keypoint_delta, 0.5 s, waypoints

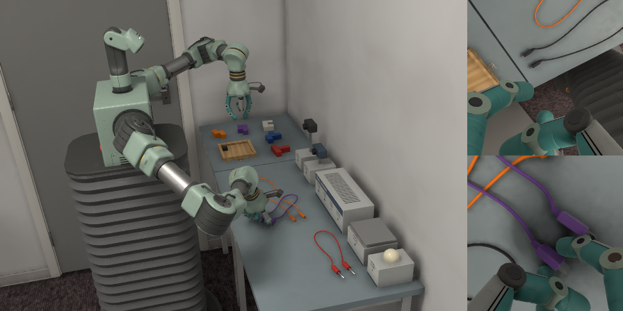R 30 1011 1479, 24 88 41, -45 47 -76, 31, tips 0 28 102, 18 10 147, -18 11 147. L -28 747 1769, 0 100 0, 19 0 -98, 31, tips 0 -29 102, 18 -11 147, -18 -11 147. Base. Camera 1033, -3 46 89, 100 7 0

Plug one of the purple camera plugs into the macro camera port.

R500500500488513480512487521t500500500i488493499m512493499 L500500500499500504501500496t500501499i501500500m499500500 B500500500
